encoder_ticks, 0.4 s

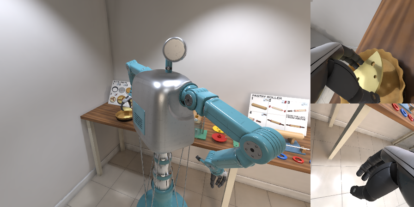R joints 0 85 -82 130 -29 -49 110, 129 -348 859, -18 0 -98, 98 0 -18, 24, tips 15 27 125, 21 67 126, 4 67 125. L joints 34 106 -106 83 107 -56 155, -46 672 948, 1 0 -100, 99 12 1, 70, tips 15 -5 124, 21 -89 125, 4 -90 125. Torso joints 438. Base. Camera -428 -735 1585, 42 82 -38, 89 -46 -1
2046,3020,1118,3531,1716,1495,3295,24,15,27,125,21,67,126,4,67,125,2432,3257,845,2998,3266,1411,3815,70,15,-5,124,21,-89,125,4,-90,125,438,0,0,2048

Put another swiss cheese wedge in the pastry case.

2046,3020,1118,3532,1718,1494,3294,24,15,28,124,21,67,126,4,66,125,2431,3231,830,2975,3277,1426,3812,54,16,-15,124,21,-83,125,4,-86,125,438,0,0,2048
